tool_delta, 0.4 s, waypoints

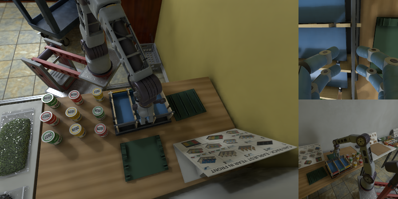R 48 623 236, 4 100 0, 28 -1 -96, 28, tips 18 -22 147, 18 22 146, -18 22 146, -18 -22 147. Base. Camera 1561, 11 88 46, 99 -12 0

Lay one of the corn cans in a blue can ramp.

R432444470503523494533t500482500i500518500m500518500r500482500 B500500500
